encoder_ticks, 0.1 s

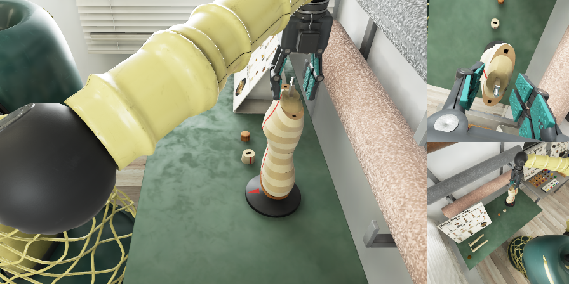R joints 120 26 86 92 118 98 -36, 701 2 325, -1 0 -100, 97 23 -1, 54. Torso joints 403. Base. Camera 678 -607 698, -16 73 -66, 98 22 1
3415,2349,3026,3100,3388,3166,1634,54,403,0,0,2048

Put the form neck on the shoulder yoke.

3435,2340,3034,3073,3405,3189,1626,54,403,0,0,2048
